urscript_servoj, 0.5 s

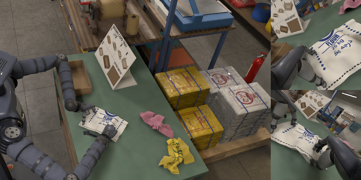R joints 70 53 -91 100 83 -20 0, 566 -120 862, 12 31 -94, 67 67 31, 28, tips 16 26 125, 23 69 126, 6 70 125, -10 40 66, -22 39 60. L joints 83 18 -106 110 45 -97 137, 495 40 855, 10 -10 -99, -79 -61 -2, 96, tips 15 11 123, 23 -102 125, 7 -105 125, -10 -40 66, -22 -39 60. Torso joints 668. Base. Camera 226 -1037 2270, 33 62 -72, 93 -36 11
servoj([1.2224, 0.9173, -1.5927, 1.7391, 1.4457, -0.3489, -0.0064]) # right
rq_move(180) # right
set_thumb([0.016, 0.026, 0.125]) # right
set_index([0.023, 0.069, 0.126]) # right
set_middle([0.006, 0.070, 0.125]) # right
set_ring([-0.010, 0.040, 0.066]) # right
set_little([-0.022, 0.039, 0.060]) # right
servoj([1.4572, 0.3113, -1.8499, 1.9136, 0.7913, -1.6888, 2.3846]) # left
rq_move(0) # left
set_thumb([0.015, 0.011, 0.123]) # left
set_index([0.023, -0.102, 0.125]) # left
set_middle([0.007, -0.105, 0.125]) # left
set_ring([-0.010, -0.040, 0.066]) # left
set_little([-0.022, -0.039, 0.060]) # left
set_torso([0.668])
set_base([0.000, 0.000, 0.0000])

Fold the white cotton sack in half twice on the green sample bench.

servoj([1.2019, 0.9118, -1.5541, 1.6552, 1.6459, -0.3711, -0.2293]) # right
rq_move(170) # right
set_thumb([0.014, 0.023, 0.124]) # right
set_index([0.024, 0.069, 0.126]) # right
set_little([-0.021, 0.039, 0.060]) # right
servoj([1.4550, 0.3088, -1.8524, 1.9084, 0.7895, -1.6869, 2.3838]) # left
set_thumb([0.015, 0.010, 0.124]) # left
set_index([0.024, -0.105, 0.125]) # left
set_middle([0.006, -0.104, 0.126]) # left
set_little([-0.021, -0.039, 0.060]) # left
